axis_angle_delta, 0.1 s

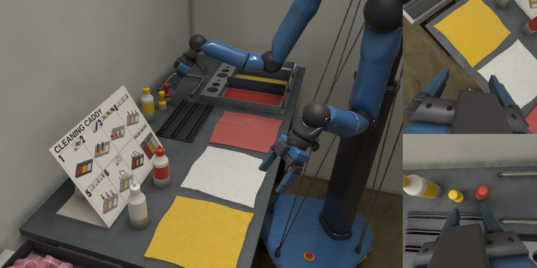R 601 -397 935, 45 -16 -88, -34 -94 0, 51. L 417 360 979, 50 7 -86, 14 -99 0, 94. Base. Camera 789 1154 1708, -16 -81 -56, -98 20 0

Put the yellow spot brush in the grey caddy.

right position: 2.9 1.6 -0.6; rotation: 0.03 0.16 0.99 3.0
left position: 0.0 0.0 0.0
base: 0.0 0.0 0.0
